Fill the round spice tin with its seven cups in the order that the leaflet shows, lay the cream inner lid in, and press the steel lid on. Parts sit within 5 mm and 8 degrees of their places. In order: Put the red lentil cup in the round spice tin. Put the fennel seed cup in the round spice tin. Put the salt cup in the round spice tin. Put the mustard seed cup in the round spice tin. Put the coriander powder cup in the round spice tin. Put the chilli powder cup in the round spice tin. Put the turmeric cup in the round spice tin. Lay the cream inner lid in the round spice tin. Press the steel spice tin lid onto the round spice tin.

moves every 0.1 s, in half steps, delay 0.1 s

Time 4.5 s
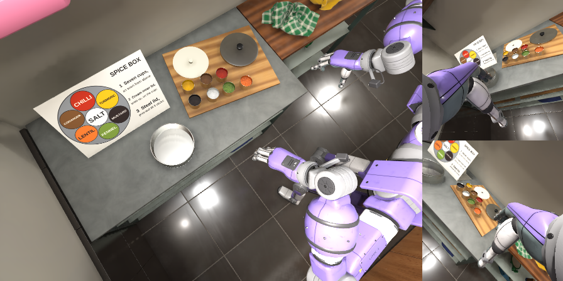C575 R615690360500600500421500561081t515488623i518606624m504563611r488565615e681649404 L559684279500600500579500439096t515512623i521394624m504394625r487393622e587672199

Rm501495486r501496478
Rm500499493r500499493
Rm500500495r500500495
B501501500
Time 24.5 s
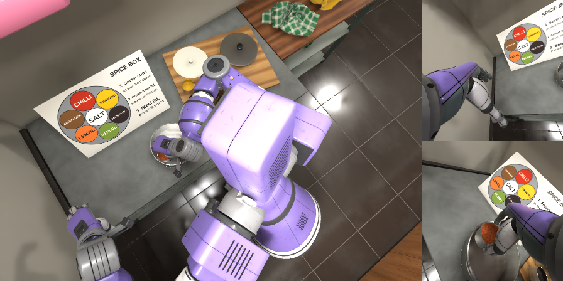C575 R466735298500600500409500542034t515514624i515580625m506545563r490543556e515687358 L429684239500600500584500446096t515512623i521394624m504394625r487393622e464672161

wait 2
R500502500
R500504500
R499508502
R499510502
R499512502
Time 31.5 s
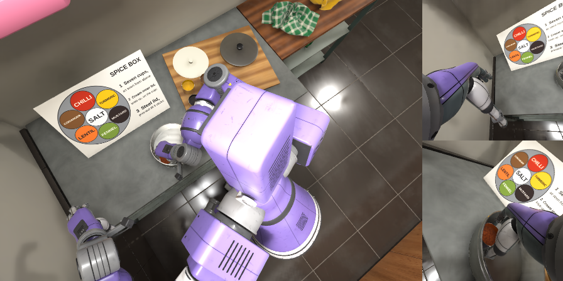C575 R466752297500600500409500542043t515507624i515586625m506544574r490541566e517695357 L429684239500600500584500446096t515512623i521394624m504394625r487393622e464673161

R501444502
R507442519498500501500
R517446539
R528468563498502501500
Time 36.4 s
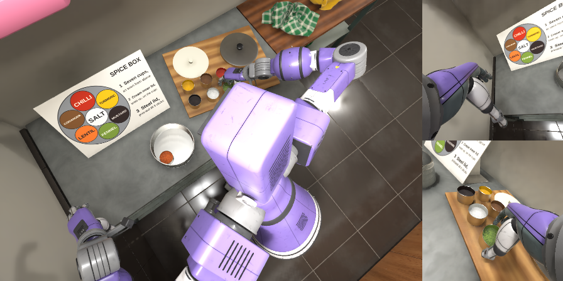C575 R533753378492599486413500549046t514505624i515589625m506544574r490541566e619665359 L429684239500600500584500446096t515512623i521394624m504394625r487393622e464673161

hold
Rt501504500i501495500
hold
Ri500495500
Rt500504500i500494500
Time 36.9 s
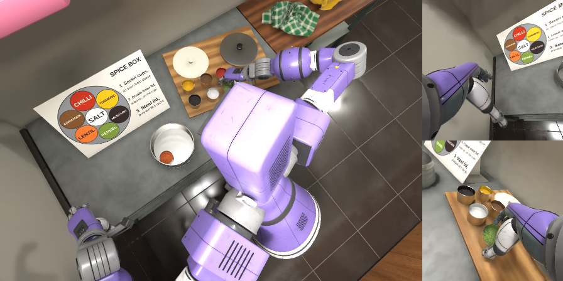C575 R533753378492599486413500549041t515508624i515585625m506544574r490541566e619666359 L429684239500600500584500446096t515512623i521394624m504394625r487393622e464673161

Rt500504500
Ri500495500
Rt500504500i500495500
Rt500501500i500497500
Rt500506500i500493500m500500498r500500498
Rt501510499i501490499m500500497r500500497
Ri501491499m500500497
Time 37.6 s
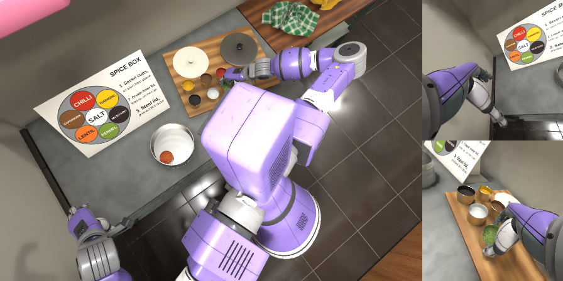C575 R533753378492599486413500549036t515511625i515580625m506544574r490541565e619666359 L429684239500600500584500446096t515512623i521394624m504394625r487393622e464673161

Rt501512499i501489499m500500497r500500497
Rt500511499m500500497r500500497
Rm500500497
Rm500500497r500501497
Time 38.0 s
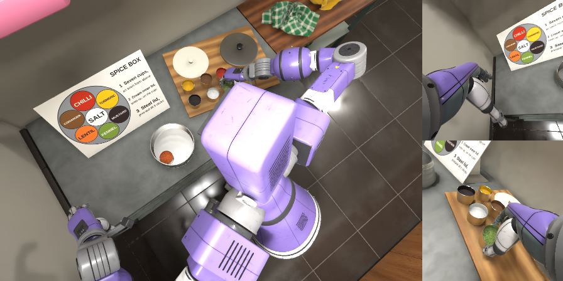C575 R533753378492599486413500549034t515512624i515579626m506544569r490541561e619666359 L429684239500600500584500446096t515512623i521394624m504394625r487393622e464673161

hold
R500498500m500500497r500501497
R500496500
R500490500m500500497r500501498e505504495
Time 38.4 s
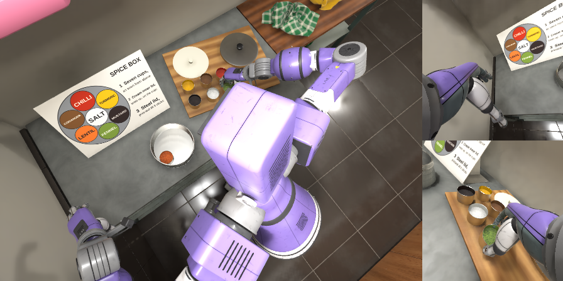C575 R533753378492599486413500549034t515512624i515579626m506544566r490542558e619666359 L429684239500600500584500446096t515512623i521394624m504394625r487393622e464673161

R500486500
R500484500
R500486500m500501499r500501499
R500490500
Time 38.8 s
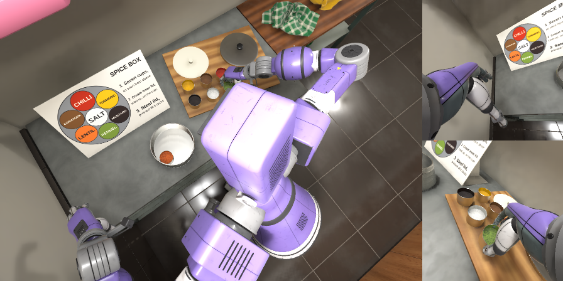C575 R533750378492599486413500550034t515512624i515579626m506544564r490543556e621665358 L429684239500600500584500446096t515512623i521394624m504394625r487393622e464673161

R500494500
hold
hold
R500496500
R500490500
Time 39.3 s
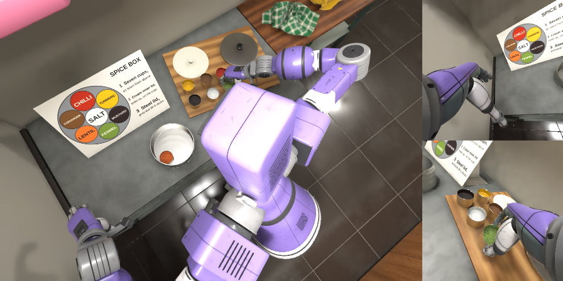C575 R533749378492599486413500549035t515512624i515579626m506545563r490543556e621665358 L429684239500600500584500446096t515512623i521394624m504394625r487393622e464673161

R500482500
R500476500
R500470500
R500462500
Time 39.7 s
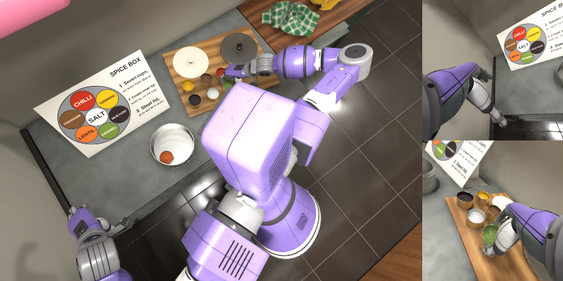C575 R533746378492599486413500549035t515512624i515579626m506545563r490543556e622664356 L429684239500600500584500446096t515512623i521394624m504394625r487393622e464673161

R499454498
R494448491
R483452476501498502500
R471460462501496502500e498506501
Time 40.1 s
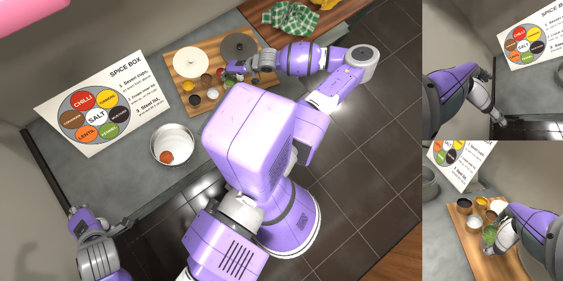C575 R533737377492599486413500549035t515512624i515579626m506545563r490543556e624662354 L429684239500600500584500446096t515512623i521394624m504394625r487393622e464673161

R464478450500486500500e489512513
R460492443500476500500e480512524
R458498439500470500500e472514528
R456498437498470501500
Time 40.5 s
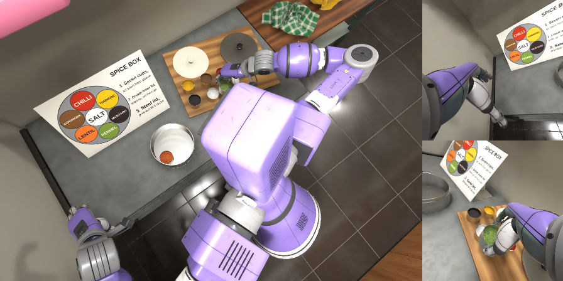C575 R526731368493599486409499541035t515512624i515579626m506545563r490543556e623663356 L429684239500600500584500446096t515512623i521394624m504394625r487393622e464673161

R458500439498470501500
R458498439500470500500
R461500440500470500500
R459500441500470500500
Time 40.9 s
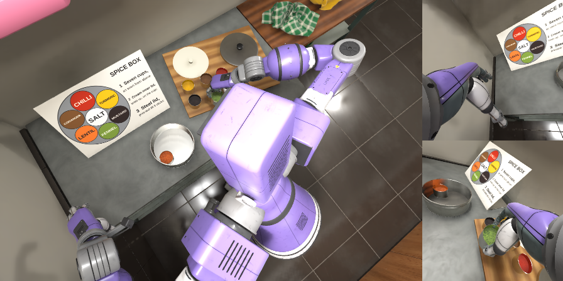C575 R517731355496599485402500521035t515512624i515579626m506545563r490543556e615666363 L429684239500600500584500446096t515512623i521394624m504394625r487393622e464672161

R459498441498472501500
R458498439498472501500
R459498441500472500500
R458498439500470500500
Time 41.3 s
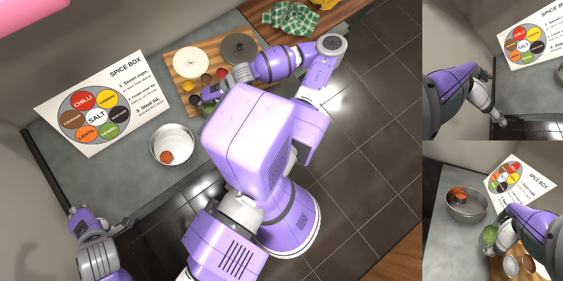C575 R509731342500599484400500500035t515512624i515579626m506545563r490543556e604670370 L429684239500600500584500446096t515512623i521394624m504394625r487393622e464672161

R458496439501470502500e425518529
R460498438501472502500e422514525
R461498440500472500500
R459500441500470500500
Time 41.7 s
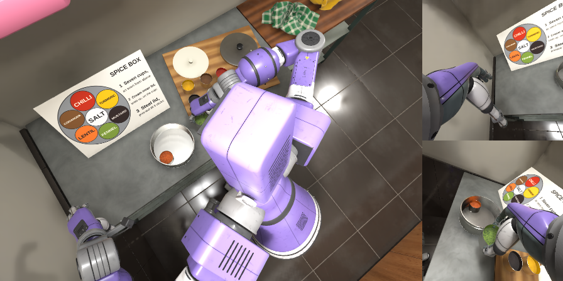C575 R500731329503599485402499478035t515512624i515579626m506545563r490543556e588674377 L429684239500600500584500446096t515512623i521394624m504394625r487393622e464672161

R457498441500470500500
R458498439498472501500
R459496441498472501500
R458498439501472502500
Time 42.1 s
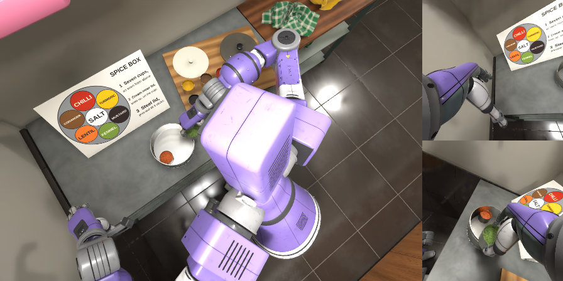C575 R492730317507599485409500458035t515512624i515579626m506545563r490543556e570678379 L429684239500600500584500446096t515512623i521394624m504394625r487393622e464672161

R459498441501478502500
R461500442500484500500e415506486
R468514453500492500500e434508485
R477528463
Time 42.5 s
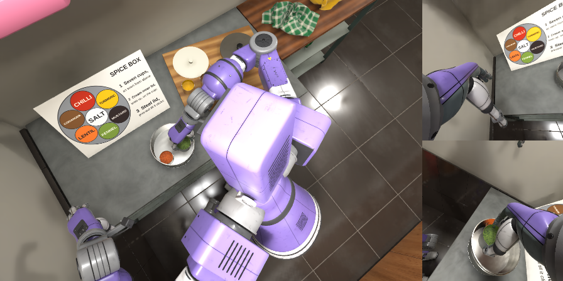C575 R484730304509599487417500444035t515512624i515579626m506545563r490543556e551681378 L429684239500600500584500446096t515512623i521394624m504394625r487393622e464672161

R489538482
R496540493
R500534500
R502528499
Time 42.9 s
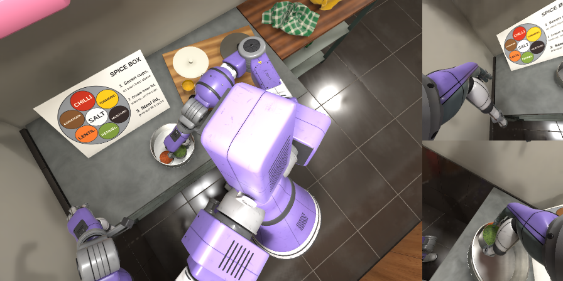C575 R480737299509599487418500443035t515512624i515579626m506545563r490543556e545685375 L429684239500600500584500446096t515512623i521394624m504394625r487393622e464673161

R500518500
R500512500
hold
hold
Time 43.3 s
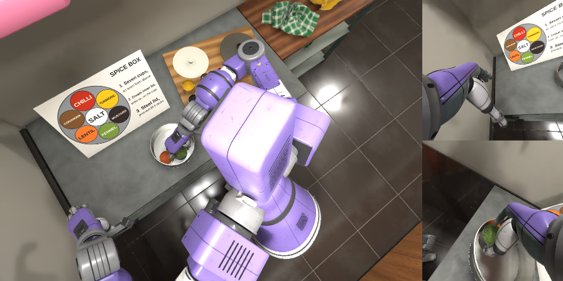C575 R480742299508599487418499443035t515512624i515579626m506545563r490543556e546687375 L429684239500600500584500446096t515512623i521394624m504394625r487393622e464673161

R500500500
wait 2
R500502500500498500500
R500504500
R499508498500498500500
R499510496500498500500
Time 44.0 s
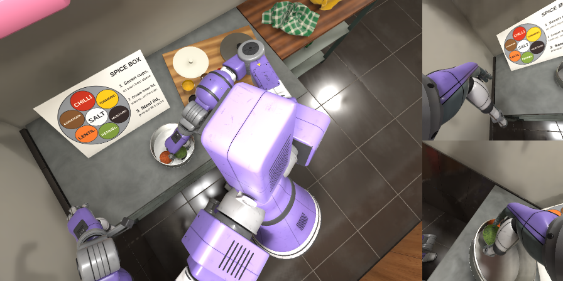C575 R480742299509599487419499442035t515512624i515579626m506545563r490543556e546688375 L429684239500600500584500446096t515512623i521394624m504394625r487393622e464673161

R501512496500496500500
R501512498
R499512498500498500500
R498510499500498500500
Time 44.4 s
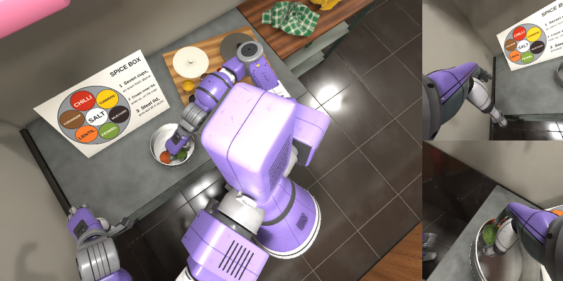C575 R481745298509599487420500440035t515512624i515579626m506545563r490543556e545689374 L429684239500600500584500446096t515512623i521394624m504394625r487393622e464673161

R499510498500496500500
R500512500
R500512500
R500512500
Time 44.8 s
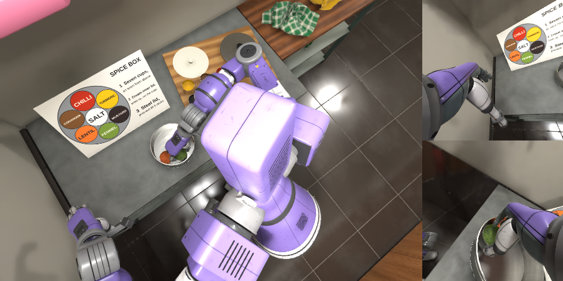C575 R480748298509599487421500439035t515512624i515579626m506545563r490543556e545690374 L429684239500600500584500446096t515512623i521394624m504394625r487393622e464673161

R501512498t502511499
R499512498500498500500
R500510500
R500510500
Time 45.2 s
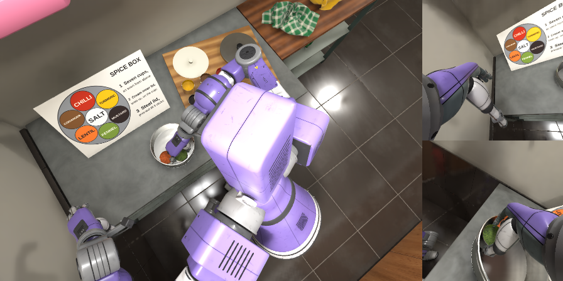C575 R480750298509599487421500438035t516512624i515579626m506545563r490543556e545691373 L429684239500600500584500446096t515512623i521394624m504394625r487393622e464673161

R500512500
R498512499
R498512499
R499510498
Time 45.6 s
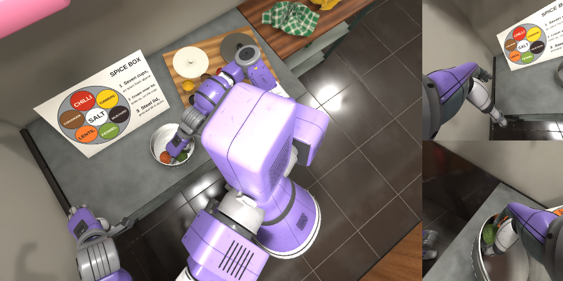C575 R480752298509599487422500438035t516512624i515579626m506545563r490543556e544693373 L429684239500600500584500446096t515512623i521394624m504394625r487393622e464673161

R500508500t500511499
R500504500
R500502500
hold
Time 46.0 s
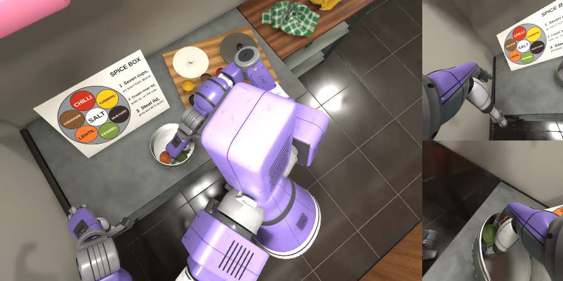C575 R480754298510599487422500438035t516512624i515579626m506545563r490543556e544694373 L429684239500600500584500446096t515512623i521394624m504394625r487393622e464673161

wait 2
R500500500
R501502498
hold
R501502498t499510499
R499502498
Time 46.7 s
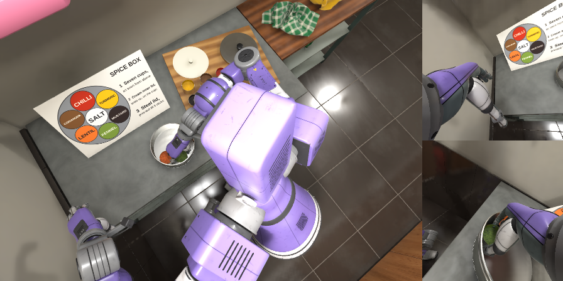C575 R480755297509599487422500438035t516512624i515579626m506545563r490543556e544694372 L429684239500600500584500446096t515512623i521394624m504394625r487393622e464673161

R499504498
hold
R500502500
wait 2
Rt501506500i501493499
Rt500501500i500499500
Rt500499500i500501500
Rt500499500i500502500
R500502500t500498500i500502500
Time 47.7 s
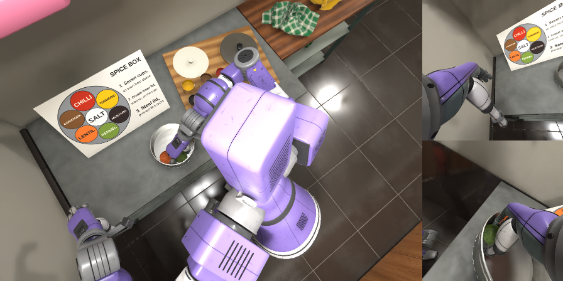C575 R480755297509599487422500438037t515511624i515580626m506545563r490543556e544694372 L429684239500600500584500446096t515512623i521394624m504394625r487393622e464673161

Rt500497500i500502500
Rt500496500i500504500
Rt500498500i500504500m500499504r500498503
Rm500498507r500499505
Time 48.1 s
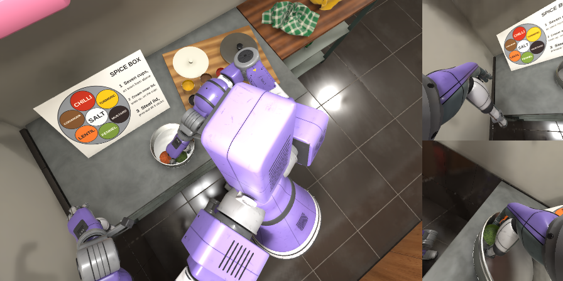C575 R480755297509599487422500438042t515508624i515584626m506545563r490543556e544695372 L429684239500600500584500446096t515512623i521394624m504394625r487393622e464673161

Rm500498508r500499505
Rm500500506r500499506
Rm500501504r500499505
Rm500501503r500499504
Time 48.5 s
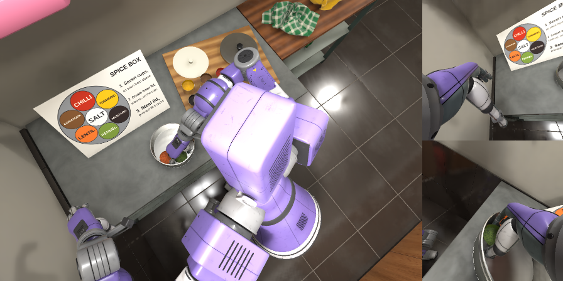C575 R480755297509599487422500438042t515507624i515585626m506543572r490541562e544695372 L429684239500600500584500446096t515512623i521394624m504394625r487393622e464673161

hold
Rr500499501
R500498500t500501500
R502494499
R502486499
